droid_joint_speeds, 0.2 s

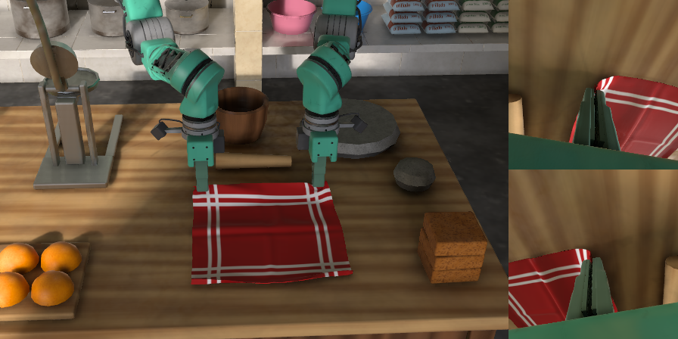R joints -18 -13 51 71 131 132 59, 452 -90 23, 6 0 -100, -100 -2 -6, 2. L joints -13 -18 51 75 130 132 55, 446 138 23, 6 0 -100, 100 2 6, 2. Torso joints 387. Base. Camera 1540 -42 807, -83 4 -56, 5 100 0

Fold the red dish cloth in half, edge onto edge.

[0.00, 0.02, 0.00, -0.01, 0.00, 0.01, 0.00, 1.00, 0.00, 0.01, 0.00, -0.01, 0.00, 0.01, 0.00, 1.00, 0.000, 0.000, 0.000, 0.00]
